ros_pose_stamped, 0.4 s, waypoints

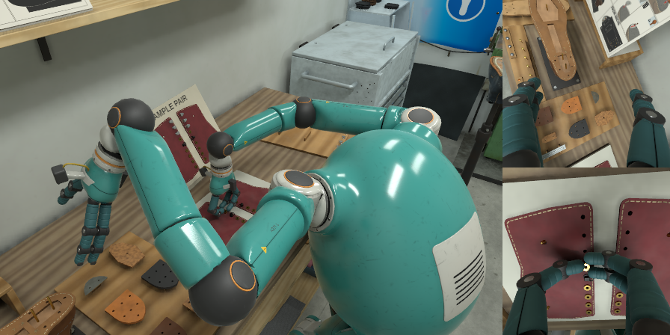R 372 224 847, 0 0 -100, 31 -95 0, 1, tips 0 -11 130, 12 5 129, -12 9 130. L 244 625 1129, 20 54 -82, 98 -7 19, 126, tips 0 75 145, 12 -74 147, -12 -74 147. Base. Camera -338 676 1611, 64 -50 -58, -62 -79 0
right_pose: {position: {x: 0.3724, y: 0.2240, z: 0.8466}, orientation: {x: -0.988, y: -0.155, z: 0.000, w: 0.002}}
right_gripper: {position: 0.0015}
right_thumb: {thumb_x: 0.0000, thumb_y: -0.0111, thumb_z: 0.1297}
right_index: {index_x: 0.0115, index_y: 0.0054, index_z: 0.1292}
right_middle: {middle_x: -0.0115, middle_y: 0.0095, middle_z: 0.1303}
left_pose: {position: {x: 0.2438, y: 0.6254, z: 1.1293}, orientation: {x: -0.679, y: -0.670, z: -0.271, w: 0.129}}
left_gripper: {position: 0.1261}
left_thumb: {thumb_x: 0.0000, thumb_y: 0.0751, thumb_z: 0.1454}
left_index: {index_x: 0.0115, index_y: -0.0741, index_z: 0.1465}
left_middle: {middle_x: -0.0115, middle_y: -0.0741, middle_z: 0.1465}
base: {forward: 0.0000, left: 0.0000, turn_left: 0.000}

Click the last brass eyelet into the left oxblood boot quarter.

right_pose: {position: {x: 0.3703, y: 0.2226, z: 0.8512}, orientation: {x: -0.988, y: -0.155, z: 0.000, w: 0.002}}
right_gripper: {position: 0.0001}
right_thumb: {thumb_x: 0.0000, thumb_y: -0.0081, thumb_z: 0.1283}
right_index: {index_x: 0.0115, index_y: 0.0052, index_z: 0.1290}
right_middle: {middle_x: -0.0115, middle_y: 0.0048, middle_z: 0.1279}
base: {forward: 0.0000, left: 0.0001, turn_left: 0.000}
